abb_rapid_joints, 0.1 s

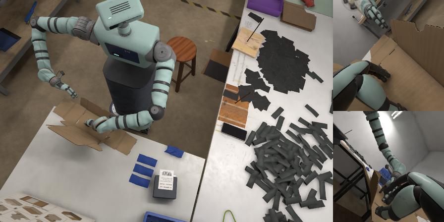R joints 2 80 -24 114 -23 46 50, 368 -244 804, 21 62 -75, 25 71 66, 21, tips 13 20 105, 18 61 106, 3 46 106. L joints 83 31 -79 79 -92 54 124, 499 -54 765, 1 0 -100, 11 99 0, 65, tips 12 0 105, 18 -79 106, 4 -77 105. Torso joints 175. Base. Camera 819 378 1992, -42 -4 -91, -30 95 10
T_ROB_R: MoveAbsJ [1.6,80.3,-24.4,114.1,-22.7,45.8,49.9], vmax, fine, tool0;
T_ROB_R: g_MoveTo 21.0;
T_ROB_R: Set_thumb [12.9,20.0,104.8];
T_ROB_R: Set_index [17.8,60.8,105.6];
T_ROB_R: Set_middle [3.1,46.4,106.0];
T_ROB_L: MoveAbsJ [83.0,30.8,-79.4,79.5,-92.5,53.5,123.9], vmax, fine, tool0;
T_ROB_L: g_MoveTo 65.0;
T_ROB_L: Set_thumb [12.3,-0.3,104.9];
T_ROB_L: Set_index [17.6,-78.7,106.0];
T_ROB_L: Set_middle [3.5,-77.1,105.5];
Set_torso [175.0];
Set_base [0.0,0.0,0.0];

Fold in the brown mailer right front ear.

T_ROB_R: MoveAbsJ [-4.1,78.2,-24.2,118.1,-22.3,42.7,46.2], vmax, fine, tool0;
T_ROB_R: g_MoveTo 10.4;
T_ROB_R: Set_thumb [12.9,26.0,104.8];
T_ROB_R: Set_index [17.8,54.9,105.6];
T_ROB_R: Set_middle [3.1,42.0,105.9];
T_ROB_L: MoveAbsJ [82.8,30.6,-79.5,79.0,-92.4,53.6,123.7], vmax, fine, tool0;
T_ROB_L: g_MoveTo 80.6;
T_ROB_L: Set_thumb [12.3,8.8,103.7];
T_ROB_L: Set_index [17.6,-86.0,105.4];
T_ROB_L: Set_middle [3.6,-88.1,105.0];
Set_base [-0.1,-0.1,0.0];
